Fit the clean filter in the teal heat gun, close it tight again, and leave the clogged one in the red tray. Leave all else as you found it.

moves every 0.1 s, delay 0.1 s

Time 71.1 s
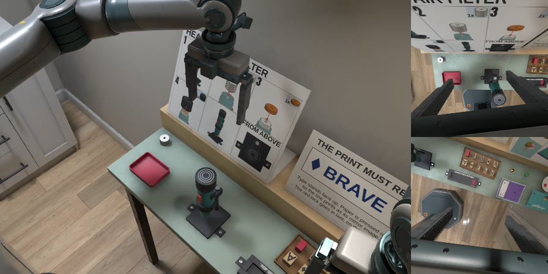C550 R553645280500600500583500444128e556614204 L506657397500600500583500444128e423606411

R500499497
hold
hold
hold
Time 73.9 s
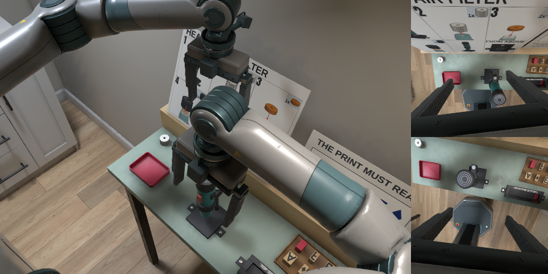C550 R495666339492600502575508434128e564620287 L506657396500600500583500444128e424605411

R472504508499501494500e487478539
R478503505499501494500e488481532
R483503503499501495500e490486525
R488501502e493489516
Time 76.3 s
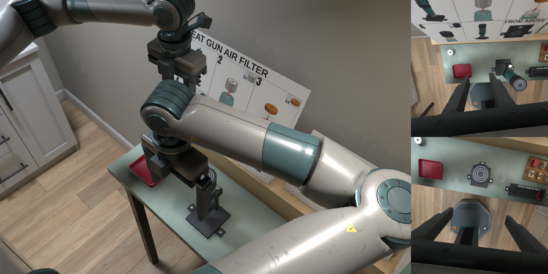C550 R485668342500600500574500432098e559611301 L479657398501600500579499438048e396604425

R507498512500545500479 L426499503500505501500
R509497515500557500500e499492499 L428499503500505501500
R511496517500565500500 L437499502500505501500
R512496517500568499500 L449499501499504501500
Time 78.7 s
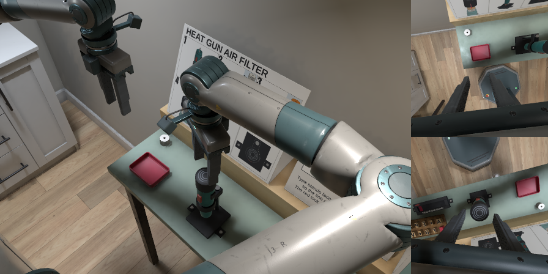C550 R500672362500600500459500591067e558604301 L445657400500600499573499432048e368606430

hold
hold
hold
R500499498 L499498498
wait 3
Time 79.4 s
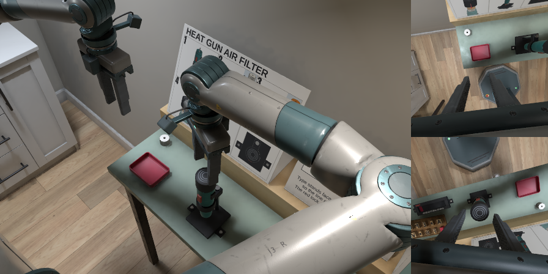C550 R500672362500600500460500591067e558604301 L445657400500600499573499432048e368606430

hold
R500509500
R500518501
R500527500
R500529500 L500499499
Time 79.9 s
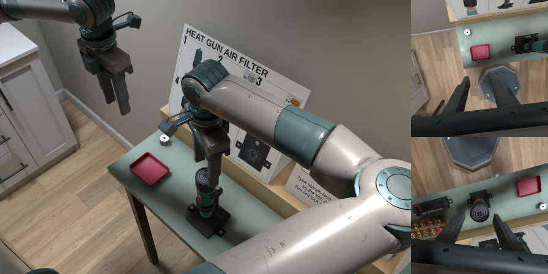C550 R500676362500600500460500591067e558607301 L445657400500600499573499432048e368606430

R500528499
R499524499
R499516499
hold
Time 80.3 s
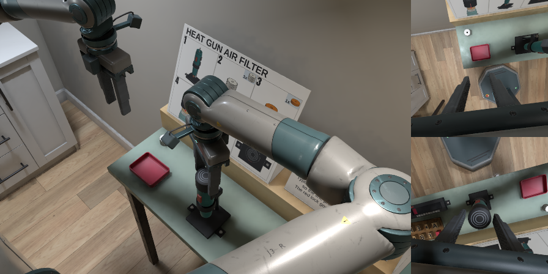C550 R500684362500600500460500591067e559612301 L445657400500600499573499432048e368606430

R499503499
hold
hold
R500499499500500499474
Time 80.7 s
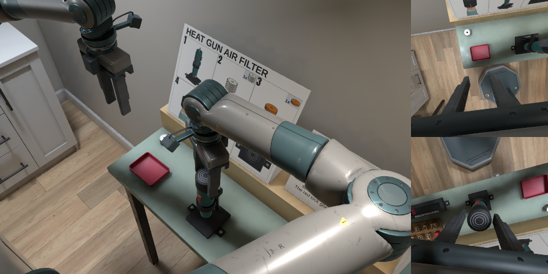C550 R500685362500600500460500591067e559613301 L445657400500600499573499432048e368606430

hold
hold
R499499499500500500500
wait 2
R499499499500478500500e500498500
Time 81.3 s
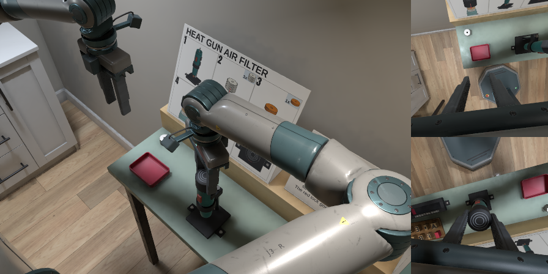C550 R500685362500600500459500591051e559613301 L445657400500600499573499432048e368606430

R499499500500456500500 Le500499500
R499499499500437500500
R499498499500431500500
R499498499500429500500
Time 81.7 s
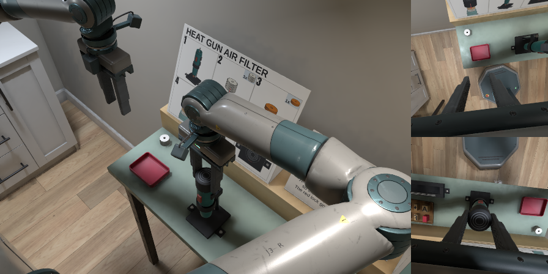C550 R500685362500600500417500556051e558611302 L445657400500600499573499432048e368606430

R499498498500429500500
R500498498500429500500
R500499498500429500500e499499501
R500499498499429500500
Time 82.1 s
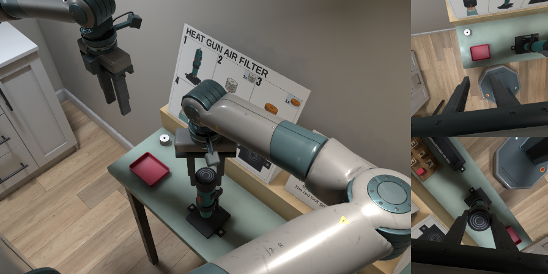C550 R500685363500600500402500480051e559612301 L445657400500600499573499432048e368606430

R501499498499428500500
R501499498500428500500
R501498498500429500500
R501498499500429500500e500499500
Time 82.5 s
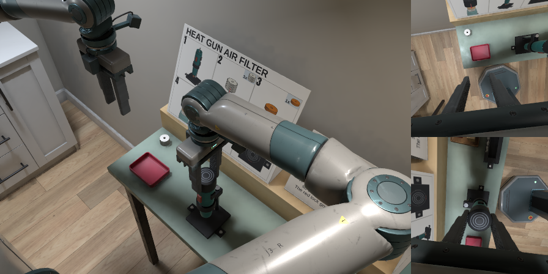C550 R499685362500600500446500416051e559612301 L445657400500600499573499432048e368606430

R501498499500429499500
R501498499500429499500
R501498500500429499500
R501498500500429499500e499499502
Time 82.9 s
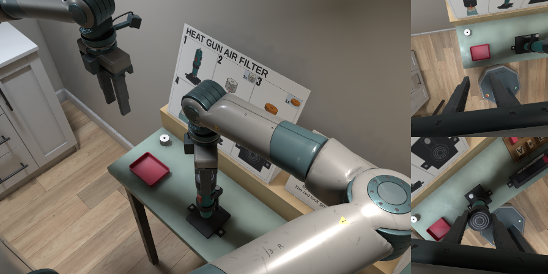C550 R499685362500600500522500403051e559612301 L445657400500600499573499432048e368606430

R501499500500429499500
R501499500500429499500
R501499500500429499500
R501498500500429499500e499500502
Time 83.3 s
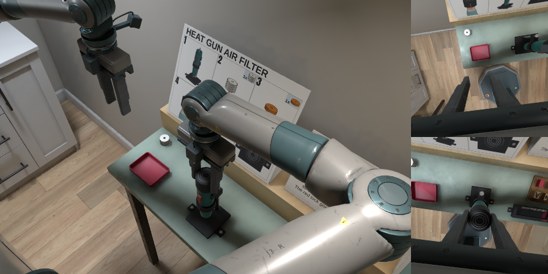C550 R500685362500600500585500448051e559612301 L445657399500600500573499432048e368606430

R501498500500429499500
R501498500500428499500
R500498500500432499500
R500499500500451499500e499498502
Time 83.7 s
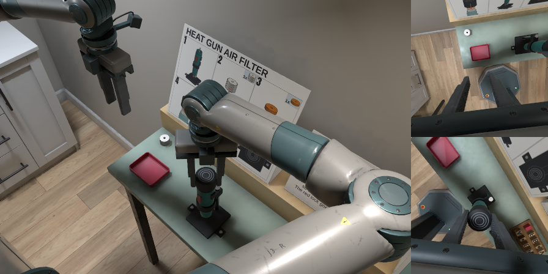C550 R500685362500600500597500524051e559612301 L445657399500600500573499432048e368605430

R500499500500472499500
hold
hold
hold
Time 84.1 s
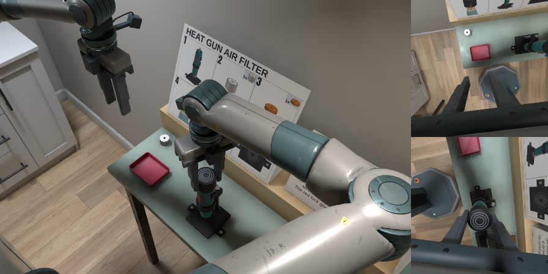C550 R500685362500600500588500547051e559612301 L445657399500600499573499432048e368606430

hold
hold
R499499500500501500514
R499499500500501500511
hold
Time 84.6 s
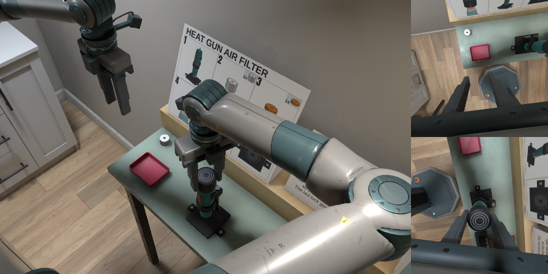C550 R500685362500600500588500547062e559612301 L445657400500600499573499432048e368605430

R499499499500500499500
R500499499500512499500
R500499499500533499500
R500499500500553500500
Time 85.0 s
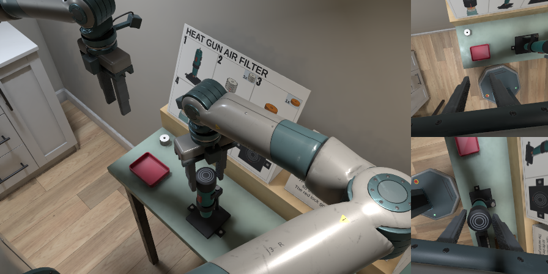C550 R500685362500600500593500536062e558612302 L445657400500600499573499432048e368605430

R499499500501564500500e500499500
R499499500501569500500
R499499499500571500500
R499499499500571500500
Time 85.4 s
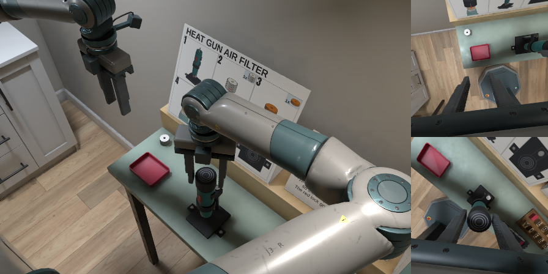C550 R500685362500600500593500463062e558611302 L445657400500600499573499432048e368606430

R499499499500571500500
R499499499500571500500e499500502
R499499499500571500500
R499499499501571500500
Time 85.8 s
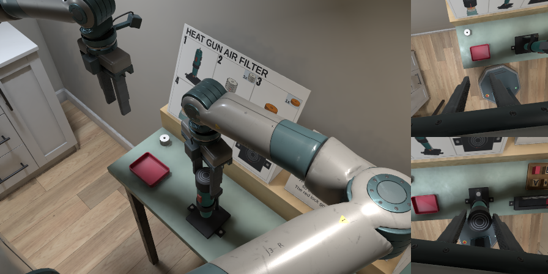C550 R500685363500600499539499408062e558611302 L445657400500600499573499432048e368605430

R499500498501571500500
R499499499501571500500e499500500
R499499499500572500500
R499499499500572500500
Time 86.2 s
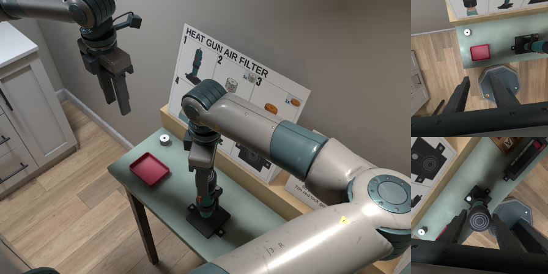C550 R500685362500600500462500408062e558612302 L445657399500600499573499432048e368606430

R499498499500571500500
R500499500500571500500
R500499499500571500500e500499501
R500499499500571500500
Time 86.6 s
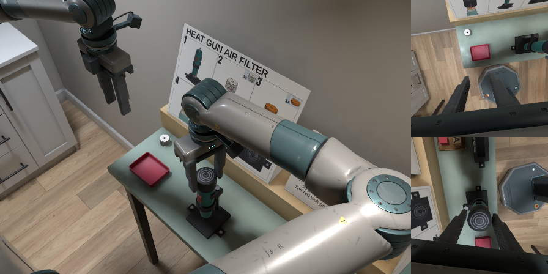C550 R500685362500600500407500463062e558612302 L445657400500600499573499432048e368606430

R500499499500571499500
R499501499500571499500
R499500499501571499500e500500500
R499499499501571500500
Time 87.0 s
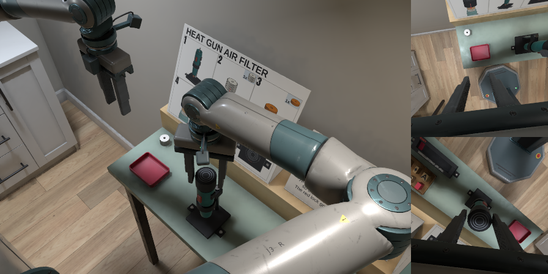C550 R500685362500600500408500540062e558612302 L445657400500600499573499432048e368605430

R499499499501572500500
R499498499500560500500
R499499499500539500500
R499499499
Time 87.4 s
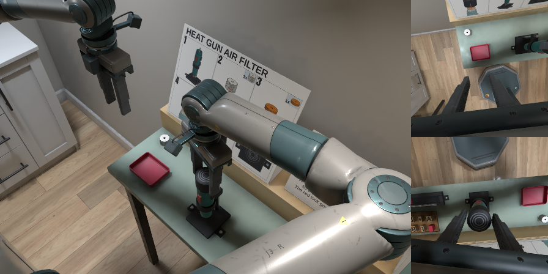C550 R500685362500600500454500589062e558612302 L445657399500600499573499432048e368606430

hold
hold
hold
R500499499500500500479
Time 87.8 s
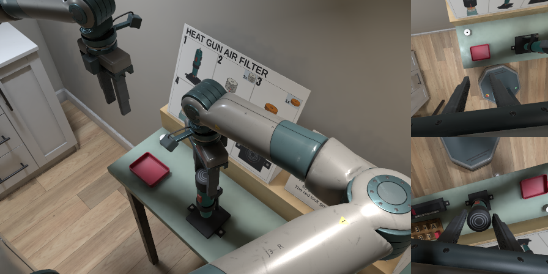C550 R500685362500600500460500591062e558612302 L445657400500600499573499432048e368606430

hold
hold
hold
R499499499500496500500
R499499499500478500500
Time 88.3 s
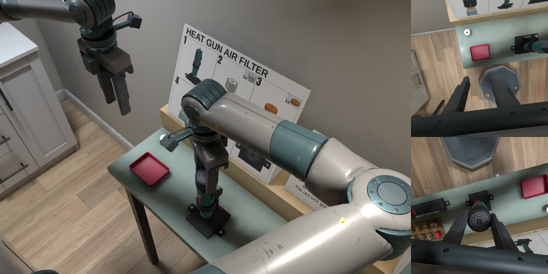C550 R500685362500600500459500591051e559612301 L445657399500600499573499432048e368606430

R499499499500456500500
R499499500500440500500
R499499500500432500500e498500503
R499499500500430500500
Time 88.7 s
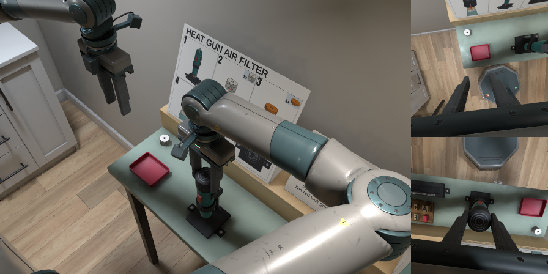C550 R500685362500600500417500556051e558612302 L445657399500600499573499432048e368606430

R499499500500429500500
R499499500500429500500
R500499500500429500500e500500500
R499499499500429500500
